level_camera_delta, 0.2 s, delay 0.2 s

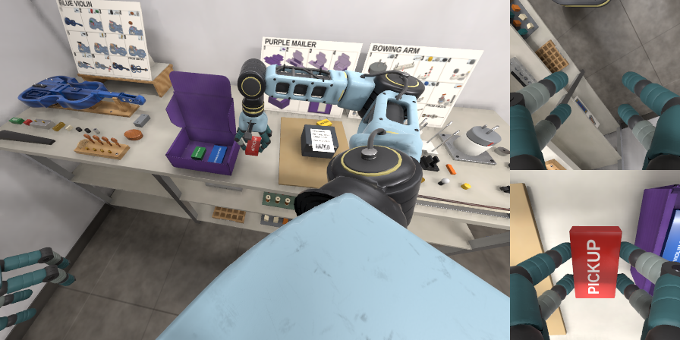R -4 426 406, 0 100 1, -99 0 16, 38, tips 18 -26 130, 19 28 131, -19 27 131, -19 -27 130. L -373 365 1, 10 99 9, -69 14 -71, 50, tips 19 33 131, 19 -33 131, -19 -33 131, -19 33 131. Base. Head -45 55. Camera 541, 0 82 57, 100 0 0

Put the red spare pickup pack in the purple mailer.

R392499478499503501485t500514497i500479493m500479493r500520494 L500500500500500500501i500499501m500501500r500500500 B500500500 E501500
